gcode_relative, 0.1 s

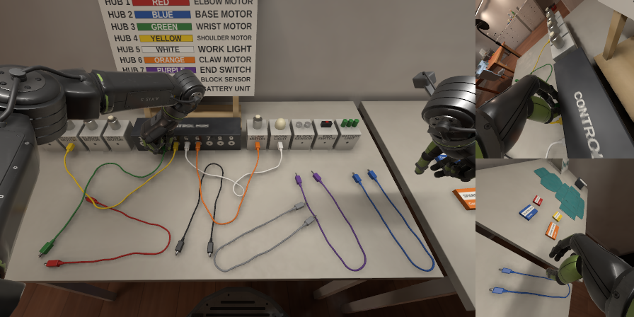R 384 -429 145, 3 0 -100, -1 -100 0, 23, tips 15 28 125, 24 66 126, 6 65 126, -10 41 66, -21 39 60. L 534 223 45, -5 0 -100, 22 -97 -1, 5, tips 14 -35 125, 26 -55 126, 3 -54 125, -10 -43 56, -22 -42 51. Base. Head 0 52. Camera 97 -2 551, 62 0 -79, 0 -100 0

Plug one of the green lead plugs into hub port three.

T1 G91 G1 X0.0 Y0.0 Z0.0 A0.0 B0.0 C0.0 S22.4
T2 G91 G1 X0.8 Y0.0 Z0.1 A0.0 B0.0 C0.0 S0.0
